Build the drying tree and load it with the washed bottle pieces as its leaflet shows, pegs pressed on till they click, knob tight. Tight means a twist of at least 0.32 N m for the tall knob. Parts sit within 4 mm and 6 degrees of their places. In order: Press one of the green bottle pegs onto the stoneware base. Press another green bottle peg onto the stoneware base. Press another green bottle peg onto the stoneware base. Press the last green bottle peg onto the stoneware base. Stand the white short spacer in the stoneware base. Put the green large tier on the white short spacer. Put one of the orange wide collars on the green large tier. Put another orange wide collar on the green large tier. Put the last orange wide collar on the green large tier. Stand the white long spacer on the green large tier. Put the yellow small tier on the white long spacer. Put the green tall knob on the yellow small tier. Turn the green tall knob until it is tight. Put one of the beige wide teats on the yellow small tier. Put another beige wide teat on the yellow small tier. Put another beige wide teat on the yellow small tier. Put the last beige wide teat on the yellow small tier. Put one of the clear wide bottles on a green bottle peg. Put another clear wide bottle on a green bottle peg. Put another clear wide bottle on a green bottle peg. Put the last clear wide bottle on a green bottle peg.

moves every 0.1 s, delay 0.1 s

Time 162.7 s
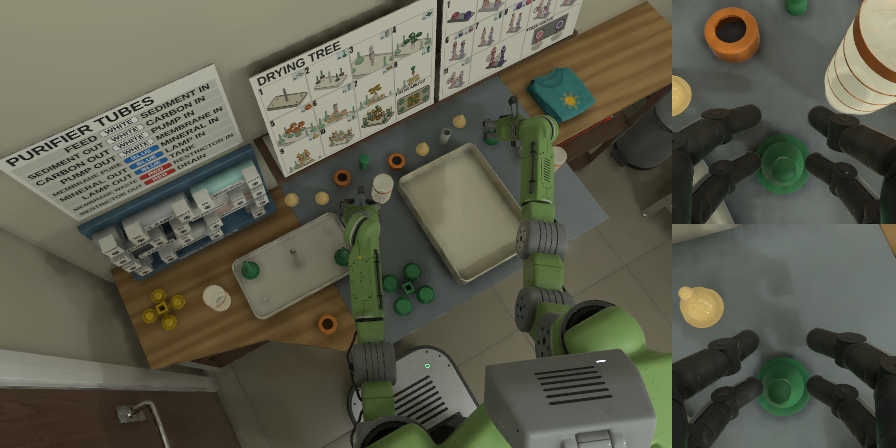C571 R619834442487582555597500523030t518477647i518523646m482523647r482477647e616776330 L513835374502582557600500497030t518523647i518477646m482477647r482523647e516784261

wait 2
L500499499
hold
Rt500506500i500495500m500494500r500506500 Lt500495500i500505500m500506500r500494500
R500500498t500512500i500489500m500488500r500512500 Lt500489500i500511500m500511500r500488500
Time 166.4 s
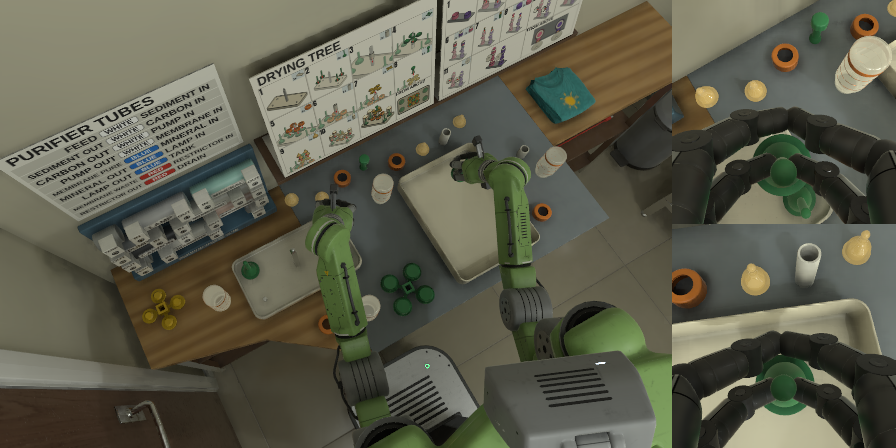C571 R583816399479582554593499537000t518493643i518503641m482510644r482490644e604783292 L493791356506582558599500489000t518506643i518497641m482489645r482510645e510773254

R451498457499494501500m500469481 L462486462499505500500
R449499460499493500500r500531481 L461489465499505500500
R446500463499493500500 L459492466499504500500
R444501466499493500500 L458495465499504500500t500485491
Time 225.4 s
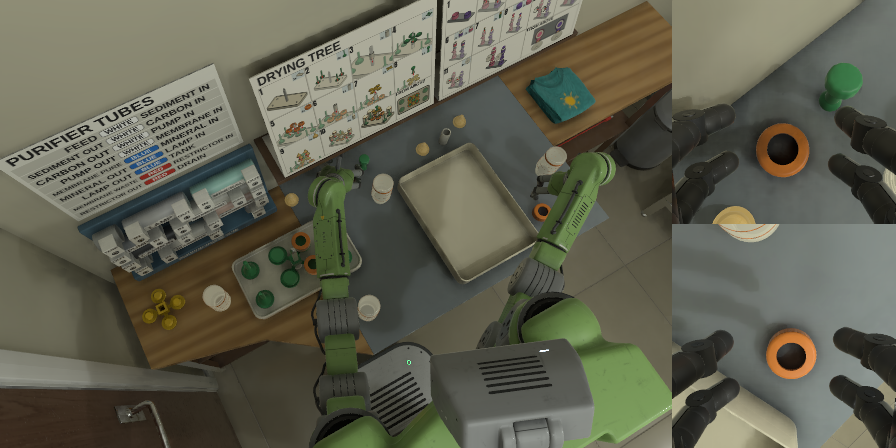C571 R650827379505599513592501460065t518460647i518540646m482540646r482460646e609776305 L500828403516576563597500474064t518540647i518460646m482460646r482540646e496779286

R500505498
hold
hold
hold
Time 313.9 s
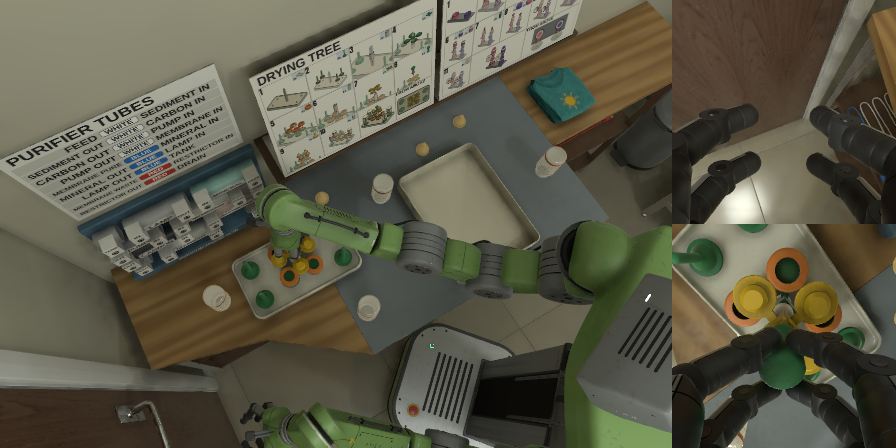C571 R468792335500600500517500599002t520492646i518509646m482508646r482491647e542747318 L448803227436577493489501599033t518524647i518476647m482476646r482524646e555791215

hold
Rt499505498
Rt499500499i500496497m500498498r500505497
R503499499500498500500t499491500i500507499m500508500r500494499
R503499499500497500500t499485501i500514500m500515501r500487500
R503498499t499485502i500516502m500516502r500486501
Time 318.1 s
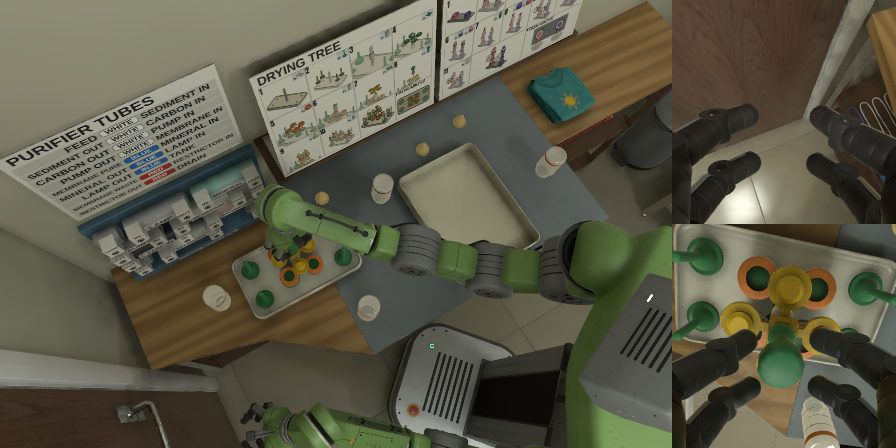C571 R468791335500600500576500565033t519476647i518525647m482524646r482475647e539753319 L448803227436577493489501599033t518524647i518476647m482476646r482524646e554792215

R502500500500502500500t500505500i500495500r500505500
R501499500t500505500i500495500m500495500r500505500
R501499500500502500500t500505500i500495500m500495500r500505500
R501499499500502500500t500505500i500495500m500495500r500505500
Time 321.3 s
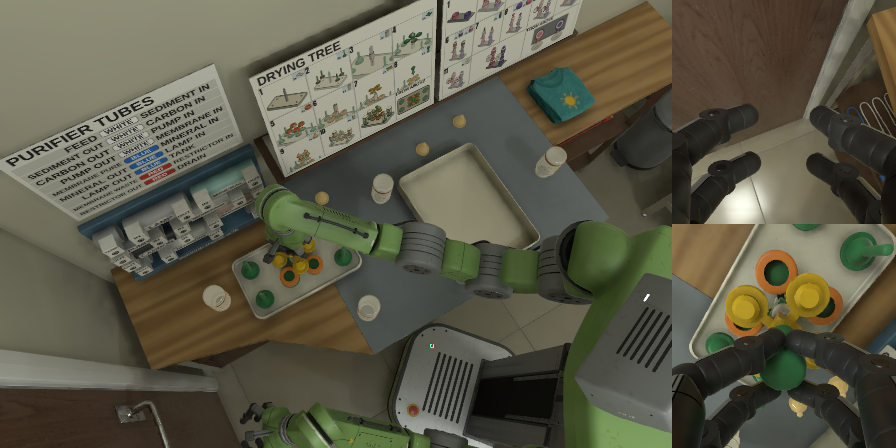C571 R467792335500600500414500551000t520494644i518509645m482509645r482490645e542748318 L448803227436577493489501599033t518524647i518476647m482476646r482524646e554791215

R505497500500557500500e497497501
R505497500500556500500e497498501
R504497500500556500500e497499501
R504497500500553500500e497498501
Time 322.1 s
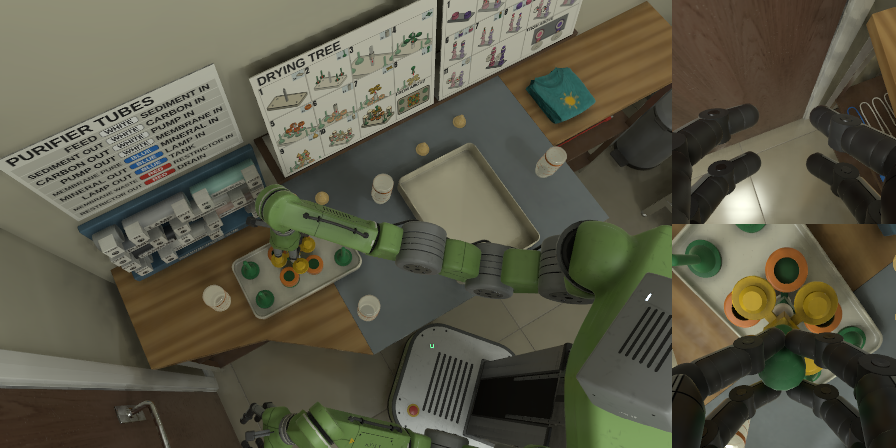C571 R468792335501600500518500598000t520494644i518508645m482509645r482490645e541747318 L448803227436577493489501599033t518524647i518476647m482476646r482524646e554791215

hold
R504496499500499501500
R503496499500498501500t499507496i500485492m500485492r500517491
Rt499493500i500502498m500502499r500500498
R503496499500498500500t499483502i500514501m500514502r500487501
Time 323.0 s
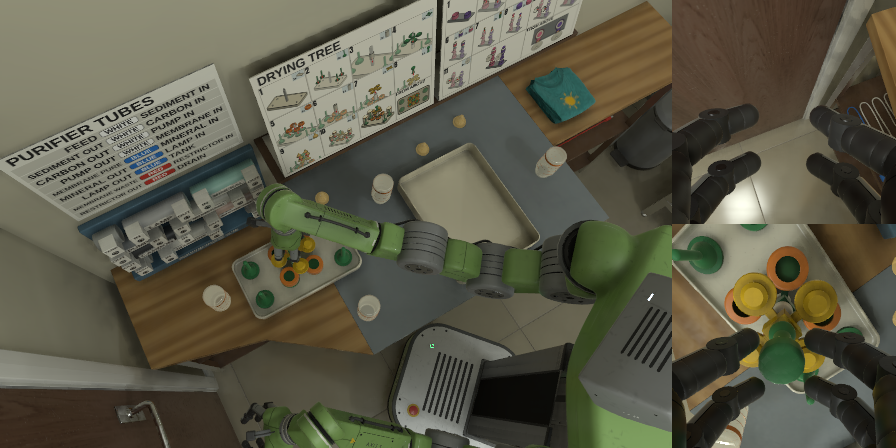C571 R468791335500600500513500599033t519475646i518524646m482524646r482476646e542746318 L448802227436577493489500599033t518524647i518476647m482476646r482524646e554791215

R500500500500449500500m500499500
R500500500500446500500t500502500r500501500
R502499500500444500500
R503499500500443500500e498502501 Le499501500
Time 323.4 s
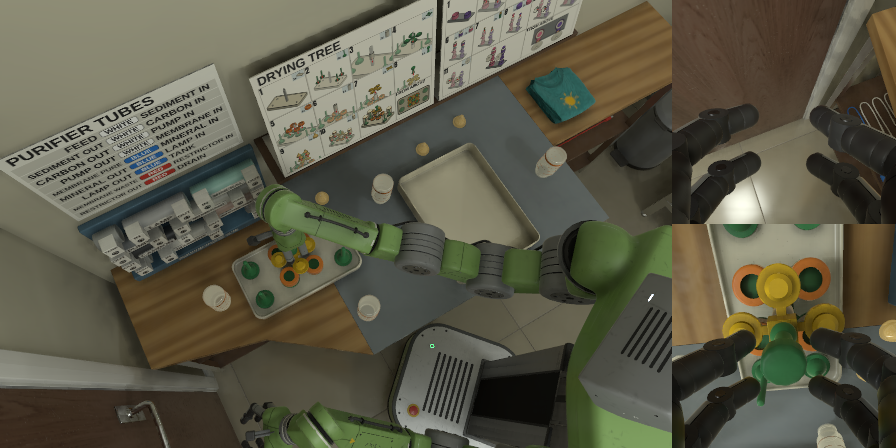C571 R467791335500600500450500587034t518475646i518525646m482525647r482475646e541749318 L448803227436577493489501599033t518524647i518476647m482476646r482524646e554791215

R503499500500444500500
R502499500499444500500e499498501 Le498501501
R501500500500444500500e499496501 Le498502501
R501500500500444500500
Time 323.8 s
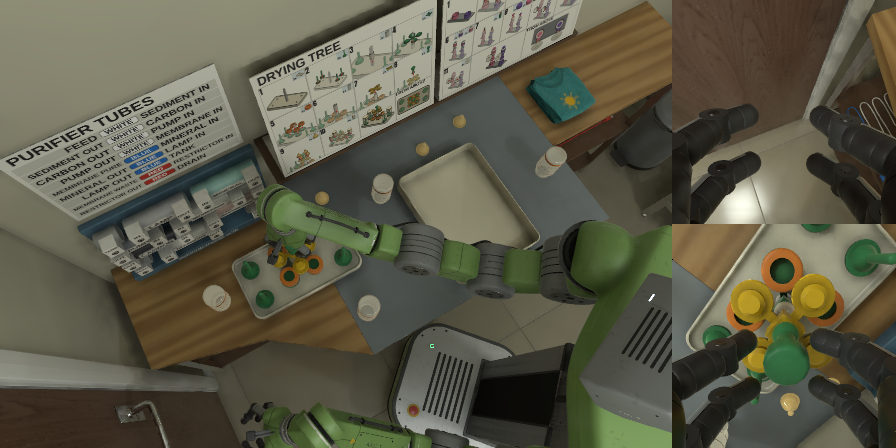C571 R468791335500600500403500524033t519475646i518525646m482525647r482475646e540750319 L448803227436577493489501599033t518524647i518476647m482476646r482524646e554791215

R502500499500444500500e499500500 Le498501501
R502499499500444500500
R503499500500443500500
R503500500500444500500
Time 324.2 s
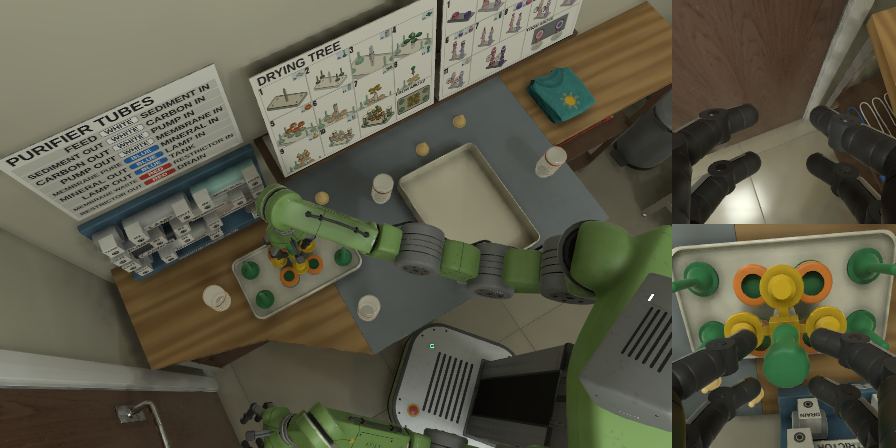C571 R467791335500600500415500448033t519475646i518525646m482525647r482475646e541750319 L448803227436577493489501599033t518524647i518476647m482476646r482524646e554792215

R502499500500444500500
R501499500500444500500
R501499500500444500500
R502499500500444500500
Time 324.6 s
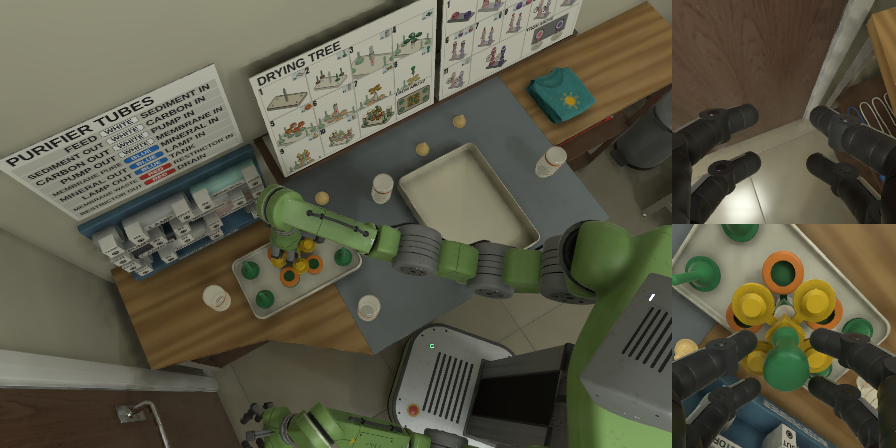C571 R468792335500600499479499402033t519475646i518525646m482525647r482475646e539754319 L448803227436577493489501599033t518524647i518476647m482476646r482524646e554792215

R502499500501444500500
R502499500500444500500
R502499500500444500500
R502498500500444501500
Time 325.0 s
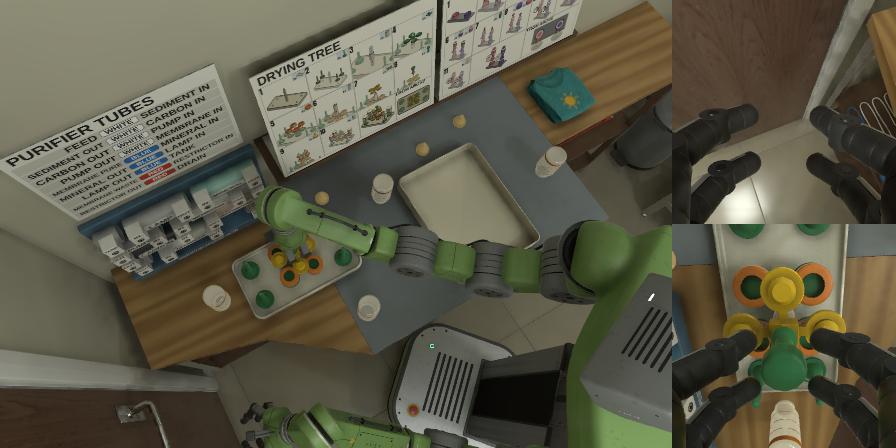C571 R468792335501600500555500417033t519475646i518525646m482525647r482475646e538756319 L448803227436577493489501599033t518524647i518476647m482476646r482524646e554792215

R502499500500444501500
R502499499500444500500
R502500499500444500500
R502499499500444500500
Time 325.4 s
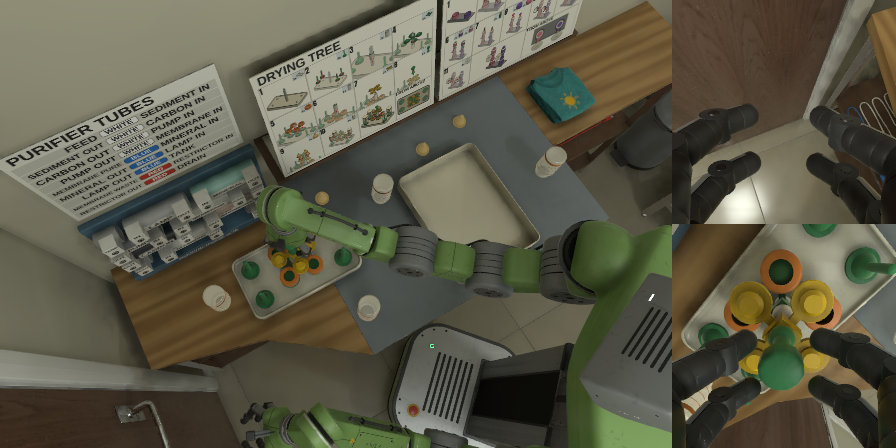C571 R468791335500600500600500491033t519475646i518525646m482525647r482475646e538757319 L448803227436577493489501599033t518524647i518476647m482476646r482524646e554792215

R502499500500444500500
R502499500500448500500
R502499500500466500500
hold
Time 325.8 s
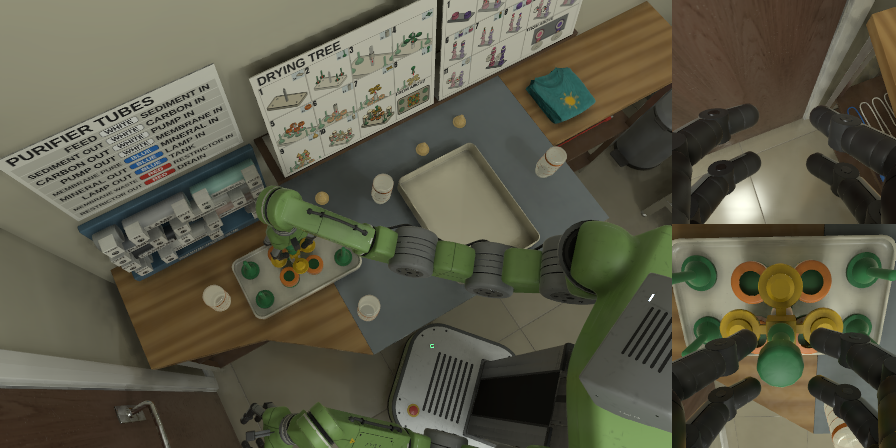C571 R468792335501600500579500562033t519475646i518525646m482525647r482475646e538757319 L448803227436577493489501599033t518524647i518476647m482476646r482524646e554792215

hold
R502499500500500501500
hold
hold
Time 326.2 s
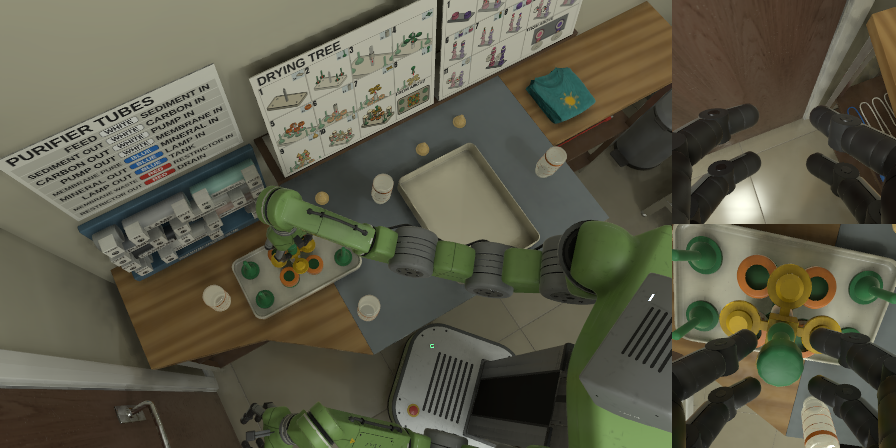C571 R468791335500600500575500566033t519475646i518525646m482525647r482475646e538757319 L448803227436577493489501599033t518524647i518476647m482476646r482524646e554792215

R502499499500501500500t500502500i500498500m500497500r500502500
Rt500505500i500496500m500495500r500505500
R501499499500502500500i500496500m500495500
R501499500500502500500t500505500i500496500m500495500r500505500
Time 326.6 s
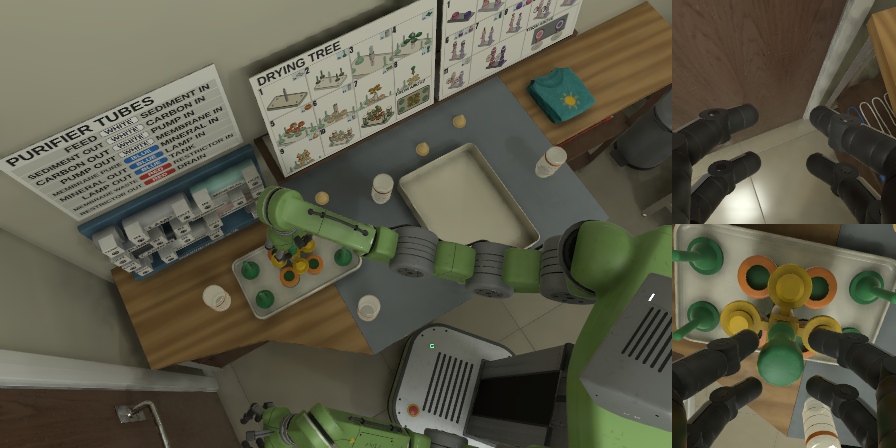C571 R468791335500600500576500565028t519479646i518522646m482521647r482478646e538757319 L448803227436577493489501599033t518524647i518476647m482476646r482524646e554792215

R502498500500502500500t500505500i500496500m500495500r500505500
R502499500500502500500t500504500i500496500m500495500r500505500
R502499500t500505500i500496500m500495500r500505500
R502499501500502500500t500499500i500496500m500495500r500505500
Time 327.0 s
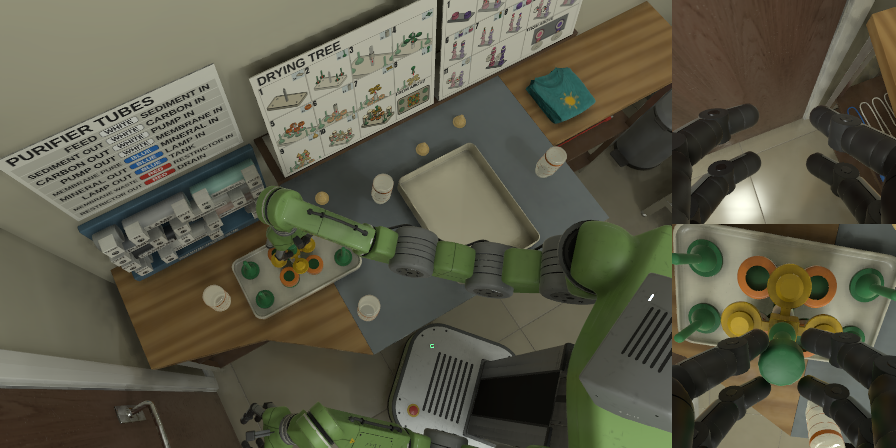C571 R468791335500600500578500563019t519483647i518518646m482516647r482483646e538757319 L448803227436577493489501599033t518524647i518476647m482476646r482524646e554792215

Rt500499500i500496500m500495500r500505500
R502499501500505500500i500496500m500496500r500505500
R503499500500520500500i500496500r500500499
R503499500500537500500t500501499i500499500r500502499
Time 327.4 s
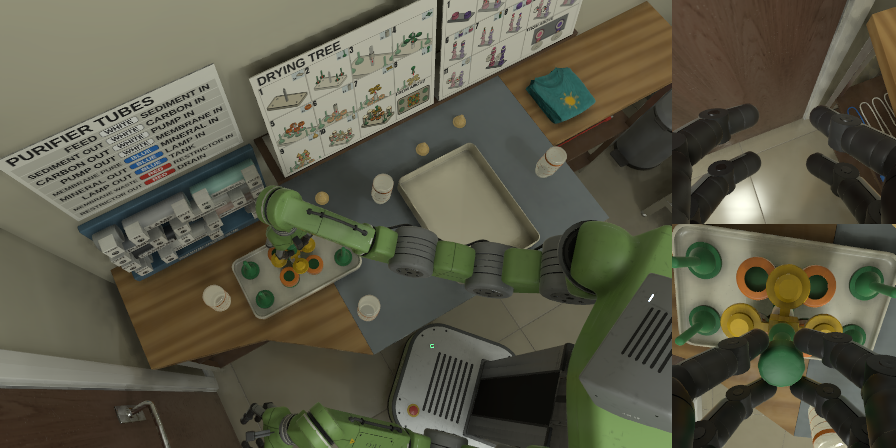C571 R468791335500600500580500560015t519483647i518514646m482511647r482487647e538756319 L448803227436577493489500599033t518524647i518476647m482476646r482524646e554792215

R502499500500549500500t500512495i500485493m500483492r500517492
R501499501500554500500t500524489i500472483m500470481r500532482
R502499501500556500500t500530484i500463475m500463473r500539473
R502498502500557500500t499527485
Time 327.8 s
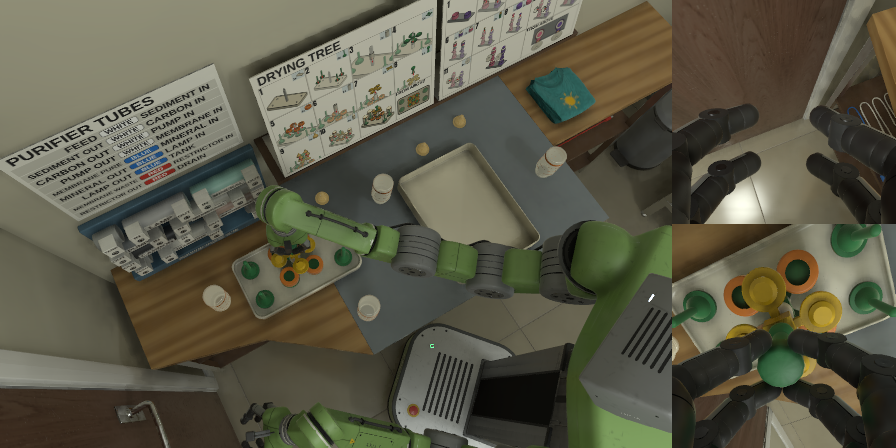C571 R468792334501600500600499502008t519486645i518510645m482506645r482491645e539753319 L448803227436577493489500599033t518524647i518476647m482476646r482524646e554792215

R502498502501557500500r500537474
R503497502501557500500
R503497503501557500500m500466475
R504497503500556500500e501491501
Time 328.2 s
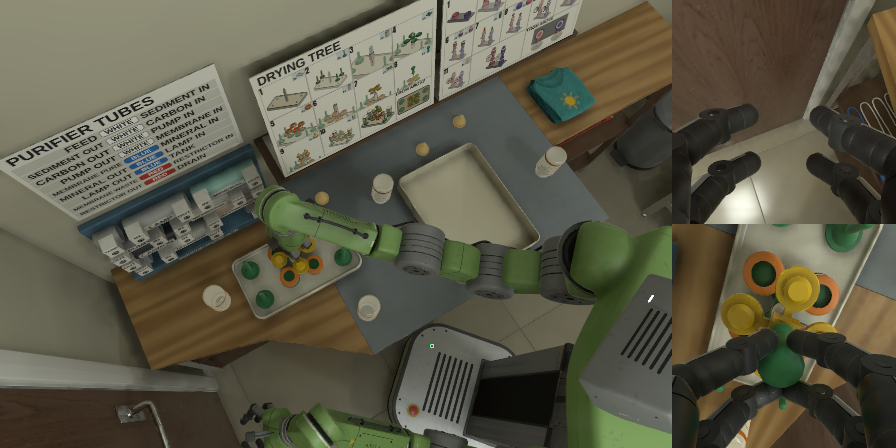C571 R467792334500600500570500429004t520489645i518510645m482505644r482491645e541748318 L448803227436577493489500599033t518524647i518476647m482476646r482524646e554792215

R504497503500557500500e500497501
R504497503501556500500e499500501
R504497502501557500500e499499500
R505498502501557499500e499498501
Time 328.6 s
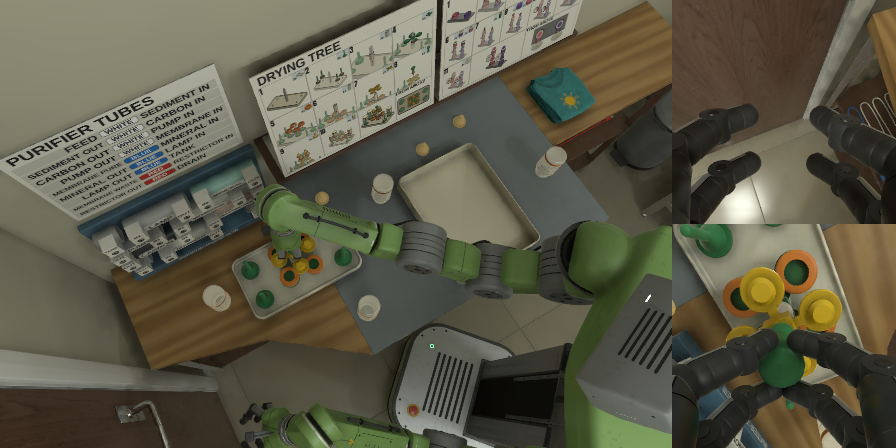C571 R467792334500600499498499400004t520489645i518510645m482505644r482492645e542746318 L447803227436577493489500599033t518524647i518476647m482476646r482524646e554792215

R505498502500557499500e498499501
R505498501500556499500e498500501
R506497501500556500500e499500501
R506497501500556500500e499499501
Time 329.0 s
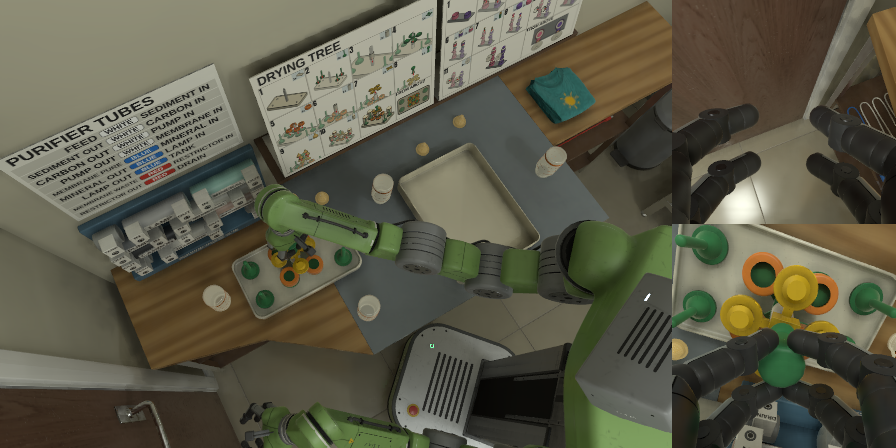C571 R467792335500600500426499432004t520490645i518510645m482505644r482492645e541746318 L448803227436577493489501599033t518524647i518476647m482476646r482524646e554792215

R506497501500556499500e498499501
R506497500500557499500e497499501
R506497500500557499500e498498501
R505497500500557499500e499497501
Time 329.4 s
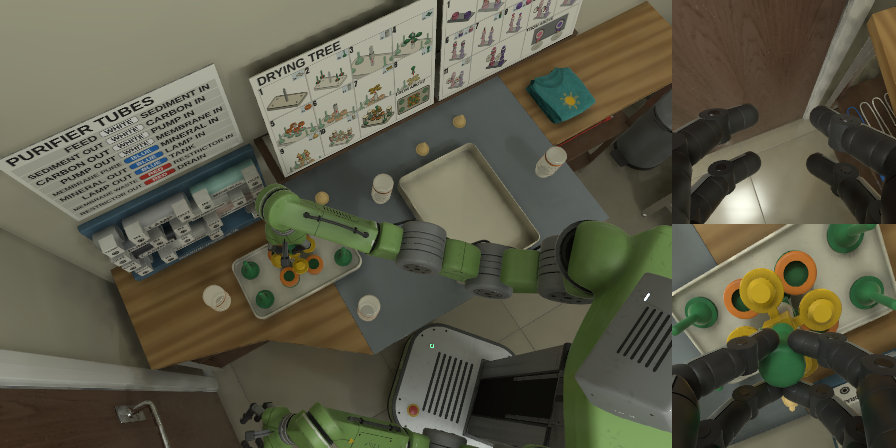C571 R467792335499600500401499516004t520490645i518510645m482506645r482492645e542747318 L448803227436577493489501599033t518524647i518476647m482476646r482524646e554792215

R505497499500556500500e498497501
R505497499500553500500e498497501
R505497499500534500500e497497501
R504497499499514499500
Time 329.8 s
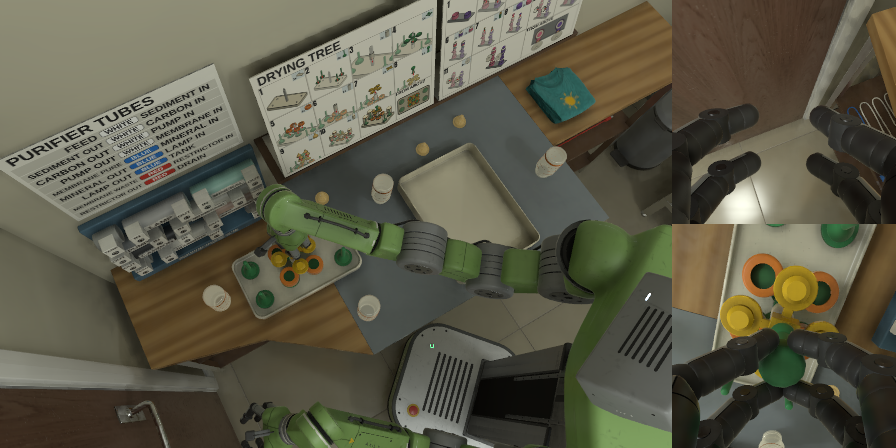C571 R467792335499600500439499579004t520490645i518510645m482506645r482492645e542746318 L448803227436577493489501599033t518524647i518476647m482476646r482524646e554792215

hold
hold
R504497499500521500500e499500500
R504497499500542500500e498501500
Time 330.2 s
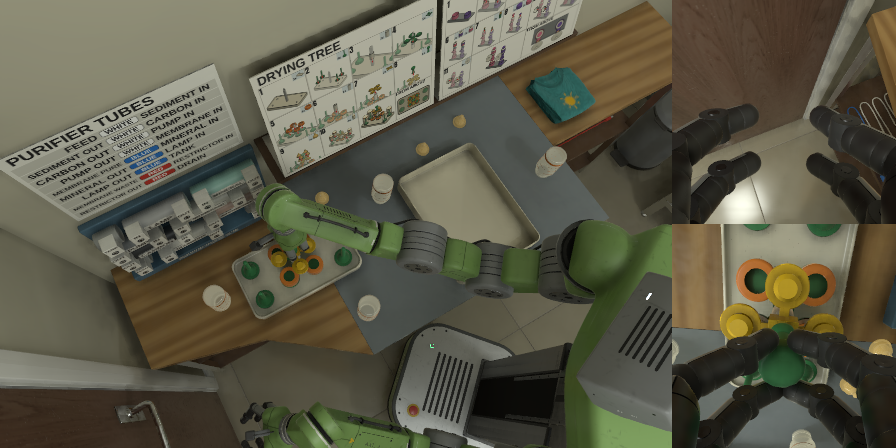C571 R467792335500600500443500582004t520490645i518510645m482505645r482493645e542746318 L448803227436577493489501599033t518524647i518476647m482476646r482524646e554792215

R504497499500553500500e498499501
R503498499500551500500e498498501
R503498499499534500500
hold
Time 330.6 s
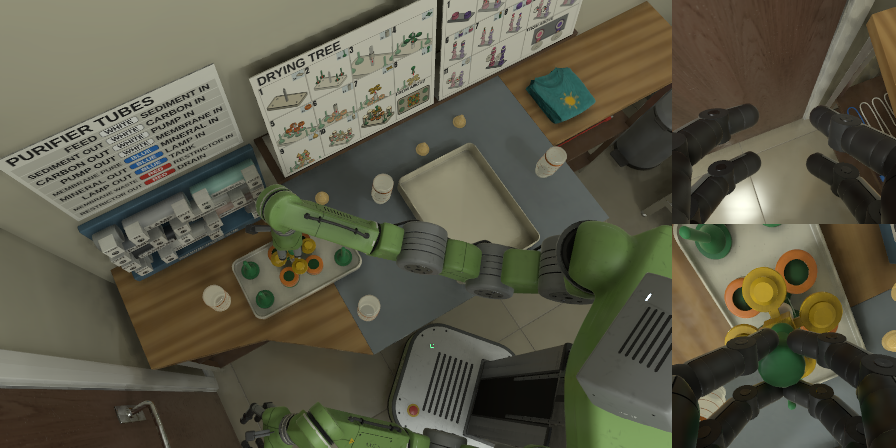C571 R468792335500600501508499600004t520490645i518510645m482506645r482493645e542746318 L448803227436577493489501599033t518524647i518476647m482476646r482524646e554792215

hold
hold
R502497499500501500500m500466475r500535475
Rt499516491i500474484m500476484r500525484
R502497500500500500500t499500499i500496497m500499497r500502497
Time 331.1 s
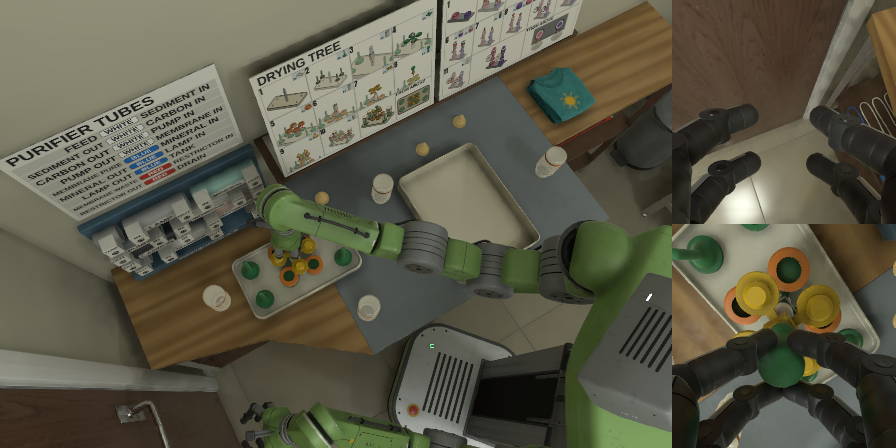C571 R468792335500600500513500599005t520489645i518510645m482505645r482493645e542746318 L448803227436577493489501599033t518524647i518476647m482476646r482524646e554792215

Rt499488502i500512502m500517502r500485502
R502497499499499500500t499487502i500516502m500520503r500482502
R502497499499496500500t499487502i500517502m500520503r500481502
R502499499500479500500t499494501i500508501m500508501r500489501e497507501 Le498499501
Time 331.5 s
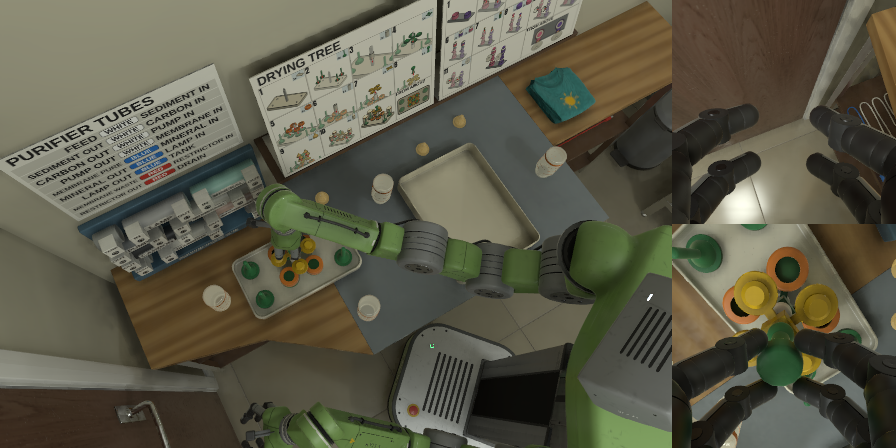C571 R468791335500600500511500599028t519477647i518521646m482521647r482480646e542745318 L448802227436577493489501599033t518524647i518476647m482476646r482524646e554792215

R501500500500461500500t500499500i500501500m500501500r500498500
R501501500500450500500t500502500
R501499500500446500500r500502500
R501500500500445500500e499502501
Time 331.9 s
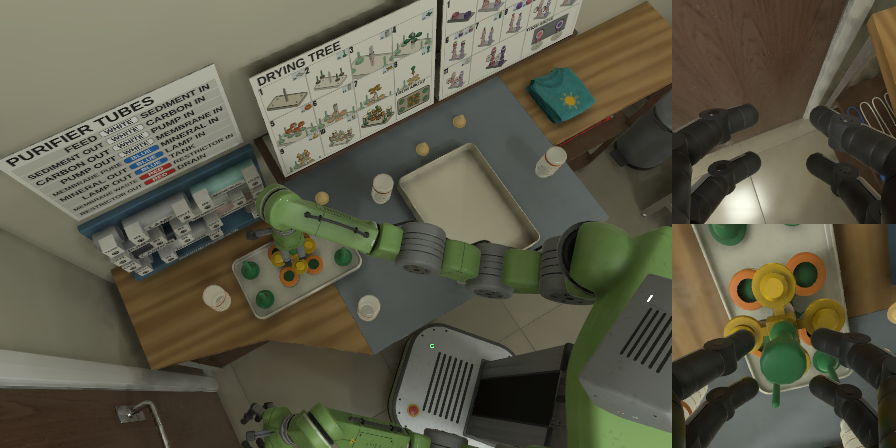C571 R468791335500600500466500594035t519474647i518525647m482525647r482474647e541749318 L448803227436577493489501599033t518524647i518476647m482476646r482524646e554792215

R501499500500444500500r500501500
R502499500500444500500e498500501
R502500500500445500500e498501501
R502499500500445500500e498498501
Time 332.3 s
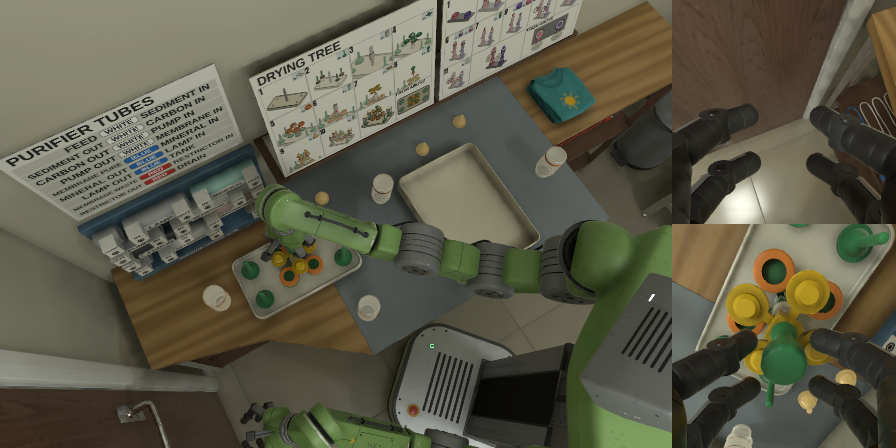C571 R468792335500600500409500541033t519476647i518525647m482525647r482475647e540750319 L448803227436577493489500599033t518524647i518476647m482476646r482524646e554791215

R502499500500445500500e498498501
R502498500500444500500e498498501
R502499500500444500500e498499501
R502499500500444500500e498499501
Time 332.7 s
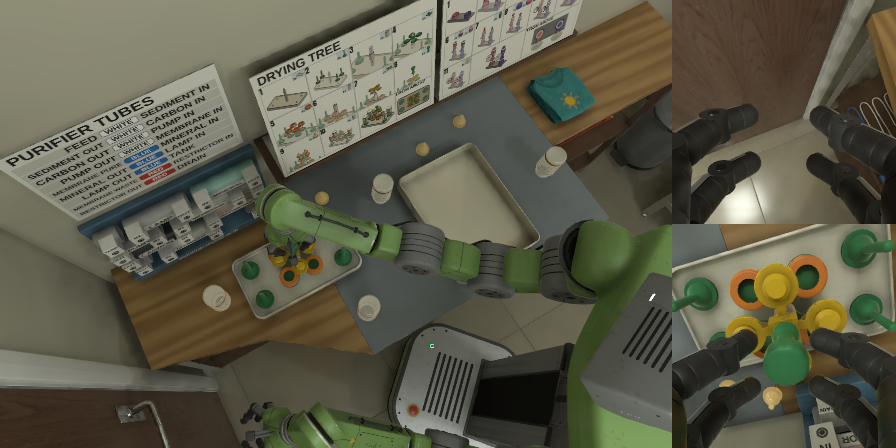C571 R467791335500600500411500455033t519476647i518525647m482525647r482475647e541750319 L448803227436577493489501599033t518524647i518476647m482476646r482524646e554791215

R502499500500445500500e498499501
R502499499500445500500e498500500
R502500499500448500500e498500500
R502500499500466500500
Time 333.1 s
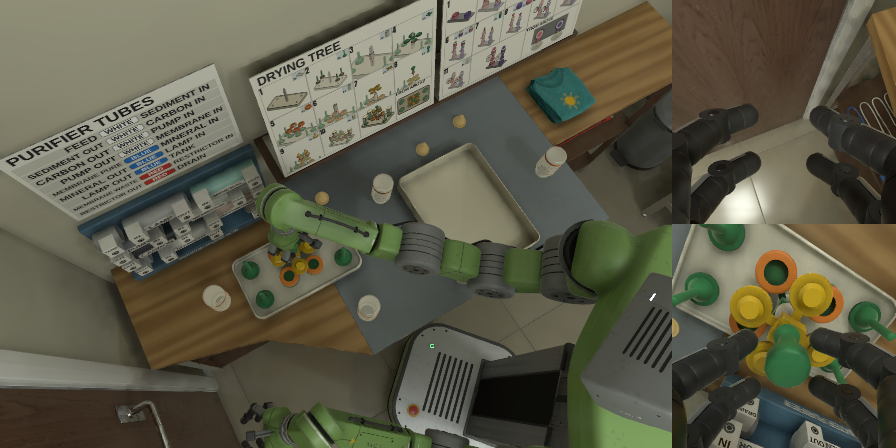C571 R468791335500600500460500409033t519476647i518525647m482525647r482475647e541750319 L448803227436577493489501599033t518524647i518476647m482476646r482524646e554791215

R502499500
hold
R501499500500500500500
hold
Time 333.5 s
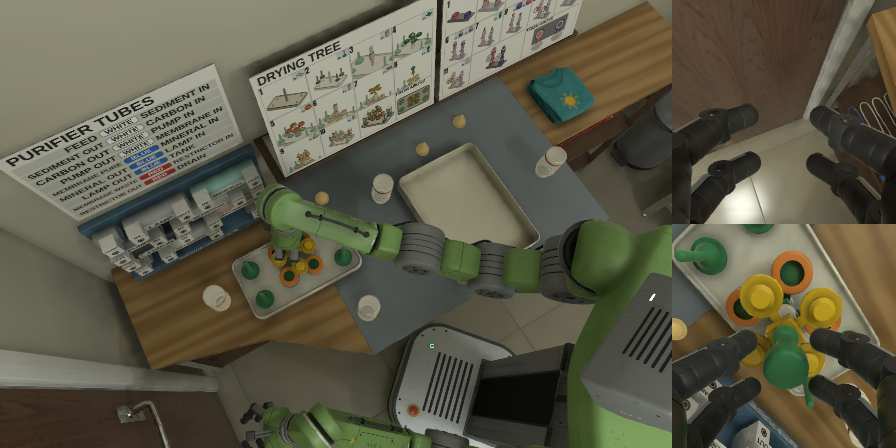C571 R468791335500600500489500401033t519476647i518525647m482525647r482475647e541750319 L448803227436577493489501599033t518524647i518476647m482476646r482524646e554791215

hold
R502499500500501500500t500504500i500497500m500497500r500503500
Rt500506500i500495500m500494500r500505500
R502499500500502500500t500506500i500495500r500505500
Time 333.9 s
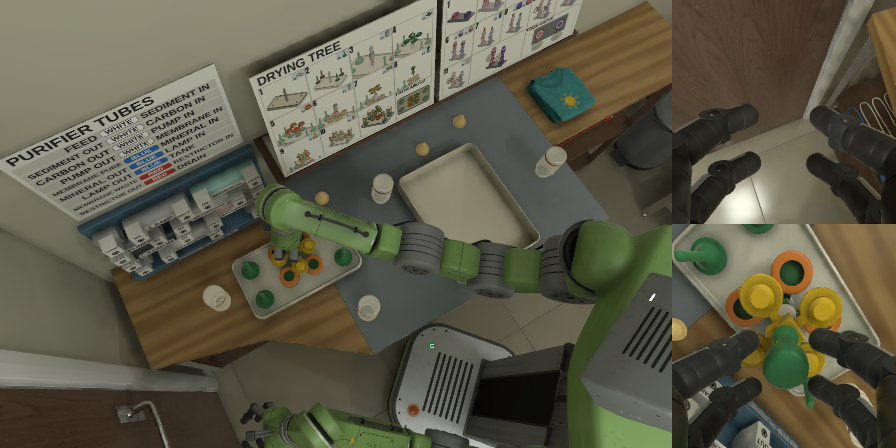C571 R468791335500600500488500401029t519478647i518523647m482523647r482477647e540750319 L448803227436577493489501599033t518524647i518476647m482476646r482524646e554791215

Rt500506500i500495500m500494500r500505500
R501499499500502500500t500506500i500495500m500494500r500505500
R502499499500502500500t500506500i500495500m500494500r500505500
Rt500505500i500495500m500494500r500505500
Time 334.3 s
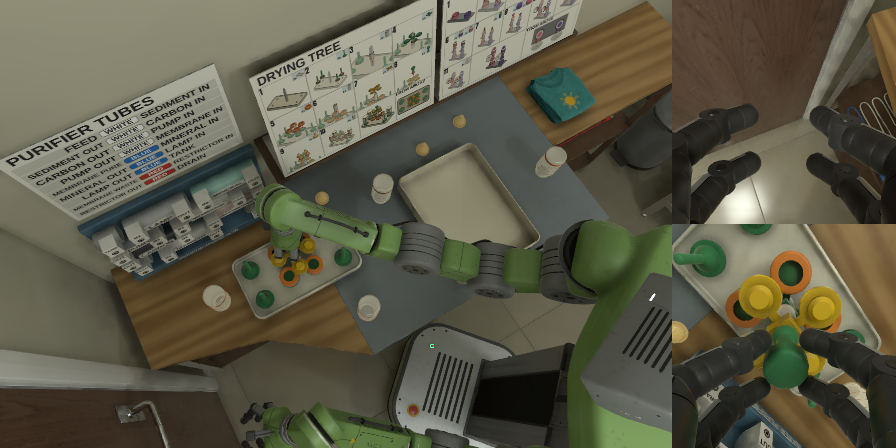C571 R467791335501600500486500401015t519486647i518517647m482517647r482483647e540749319 L448803227436577493489501599033t518524647i518476647m482476646r482524646e554791215

R502500500500502500500i500495500m500499500r500505500
Ri500495500m500499499r500500499
R502499500500505500500t500505497i500494497m500490496r500508497
R502499500500518501500t500513494i500484492m500478491r500519492
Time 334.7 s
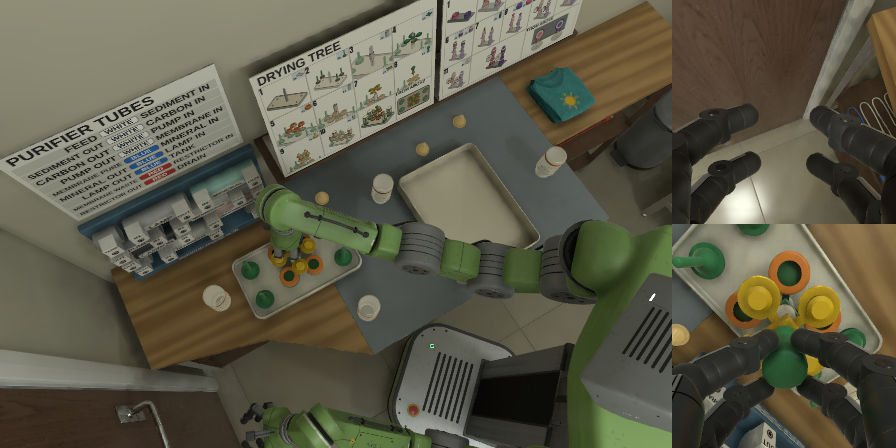C571 R468791335501600500483500401006t519490647i518512647m482516647r482485647e540749318 L448803227436577493489500599033t518524647i518476647m482476646r482524646e554791215

R502499500500534501500t500517491i500478488m500472486r500526488
R502499500500546500500t500513494i500483492m500477489r500520490
R502499500500548500500m500476489r500520490e499494500
R502498500500532500500t499512494i500485492m500475488r500520490
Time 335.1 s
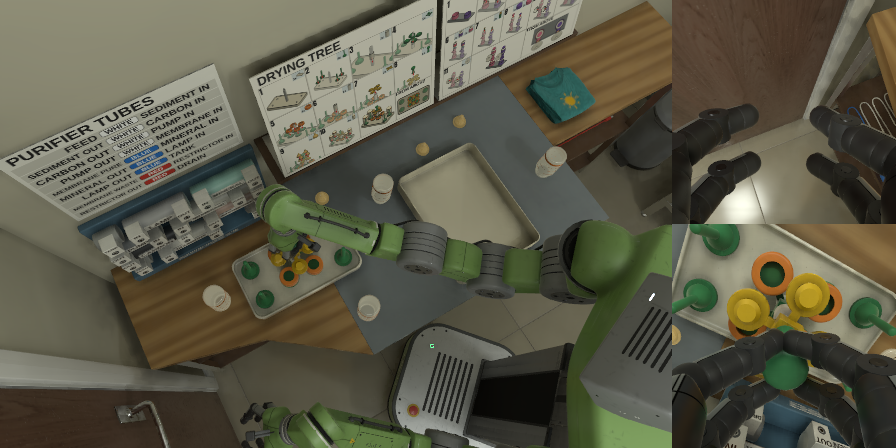C571 R467792335500600500439500421000t519494645i518506644m482513647r482489645e541747318 L448803227436577493489501599033t518524647i518476647m482476646r482524646e554791215

R502498500500514500500t499513493i500484491m500474487r500521489
hold
Rt499512494i500485492m500475488r500520490
Ri500486492m500476488r500519490
Ri500487493m500476489r500519491
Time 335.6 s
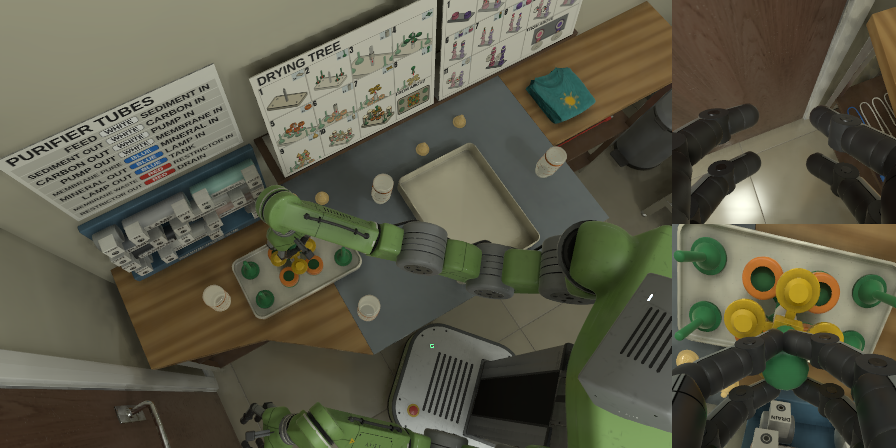C571 R467792335500600500426500433000t519494645i518506644m482513647r482490646e541747318 L448803227436577493489501599033t518524647i518476647m482476646r482524646e554791215

Rt499509495i500489494m500479490r500516492
Rt499498499i500501499m500492496r500504497
Rt499486501i500514502m500506499r500491500
Rt500482502i500519503m500510500r500486501
Rt500484502i500522503m500511500r500484502
Rt500493501i500517502m500508500r500491501
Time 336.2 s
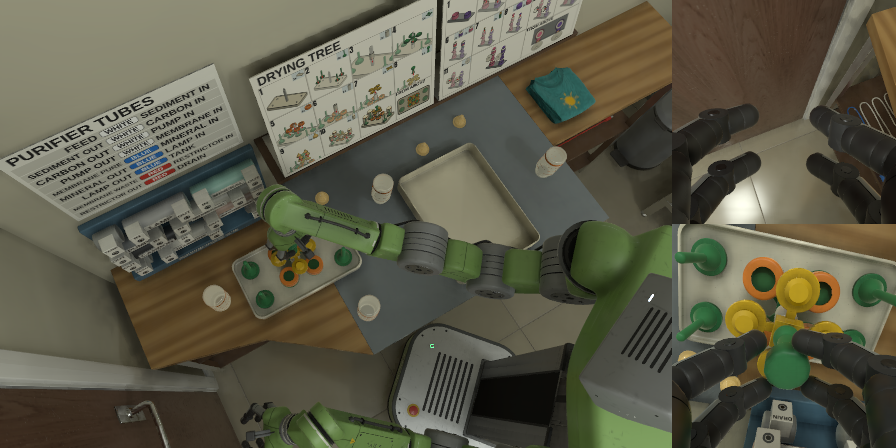C571 R468791335500600500425500434023t518479646i518518646m482521646r482480646e542746318 L448802227436577493489500599033t518524647i518476647m482476646r482524646e554791215

Ri500505500m500503500r500497500
Rt500501500i500499500m500500501
Rt500501500i500497500m500499500r500501500
hold
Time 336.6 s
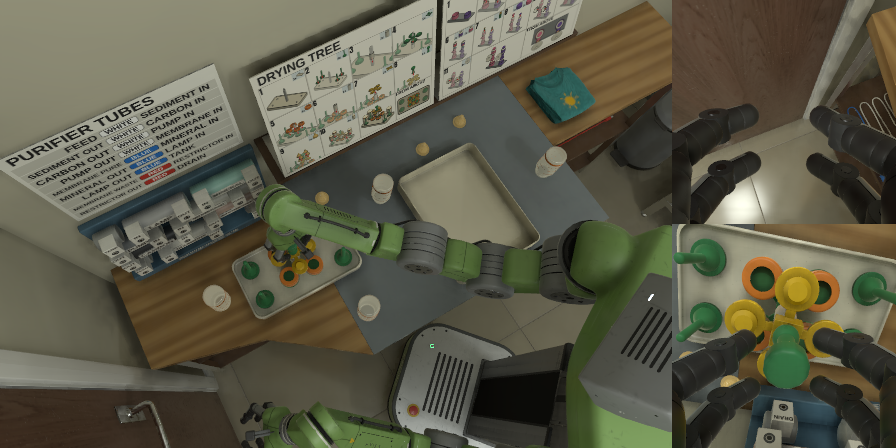C571 R467792335500600500424500435034t518475647i518526647m482525647r482475646e541746318 L448803227436577493489501599033t518524647i518476647m482476646r482524646e554791215

Rm500499500
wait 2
R502486501
R504473501500501500500e498485502
R505468501499504500500e495482503
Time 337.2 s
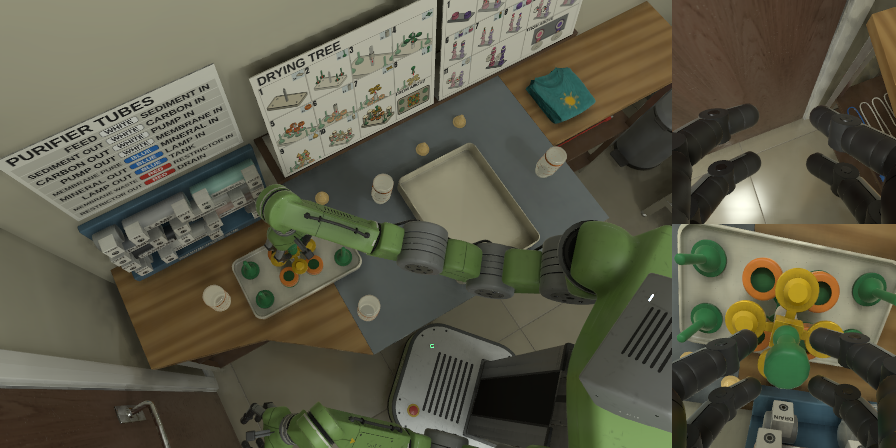C571 R468790335500600500424500435033t518476647i518525647m482525647r482475646e541745318 L448803227436577493489501599033t518524647i518476647m482476646r482524646e554791215

R505474502498508498500e495482505 Le499499500
R504484505496514497500e493486508
R505496507494520496500e495491511 Le498502501
R506503508492526496500e497496513
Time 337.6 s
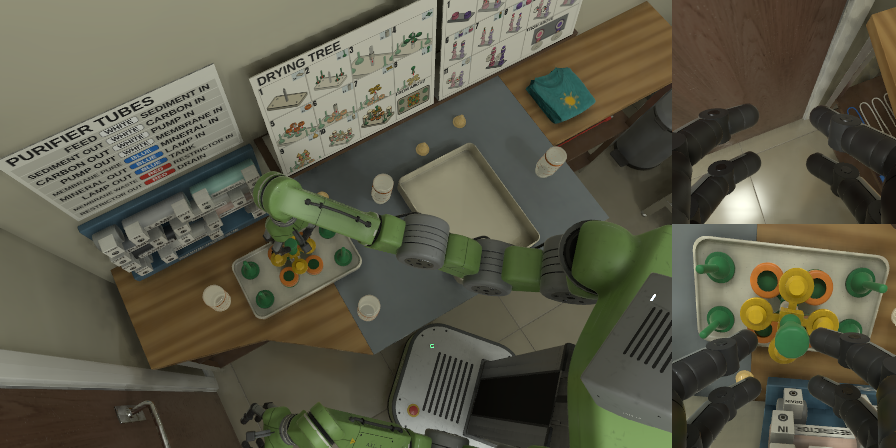C571 R469779336502600497417500444033t518476647i518525647m482525647r482475646e540738320 L448802227436576493489500599033t518524647i518476647m482476646r482524646e554791215

R507504509491530497500e500501515
R509505509490532498500e504505516
R509505508489533499500e509508515
R510505508489533499500e512513515 Le498499501
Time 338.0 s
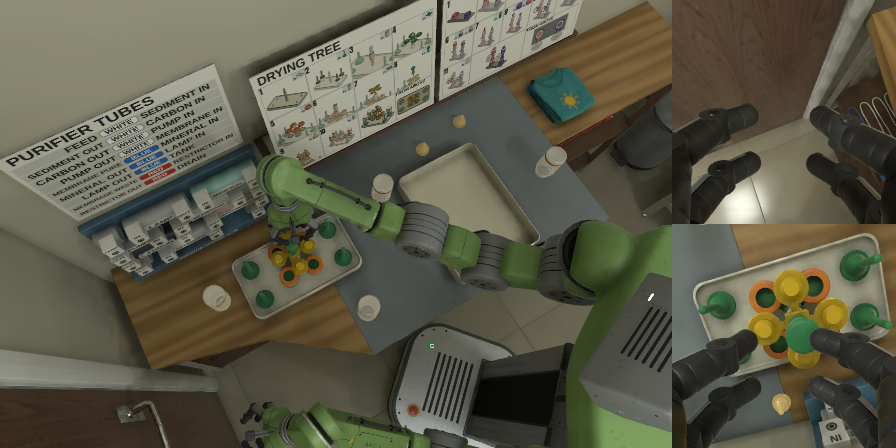C571 R471781339503599484402500481033t518476647i518525647m482525647r482475646e541738326 L448803227436577493489501599033t518524647i518476647m482476646r482524646e554792215

R510505509489533500500e515518513 Le498498500
R510505510489532502500e521520511
R511507511489532503500
R513510513489532505500
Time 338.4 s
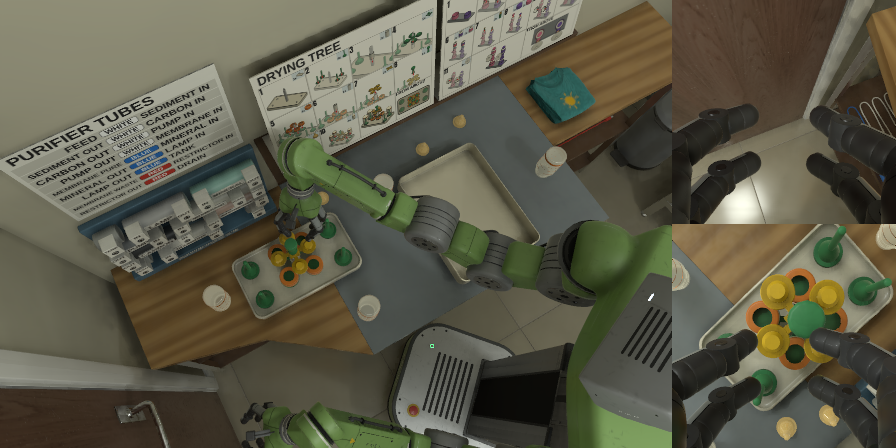C571 R474783342491595470404500528033t518476647i518525647m482525647r482475646e548745331 L448803227436577493489501599033t518524647i518476647m482476646r482524646e554791215

R516512517489532507500
R521516524489531509500
R526519531488530511500
R530526538489529512500
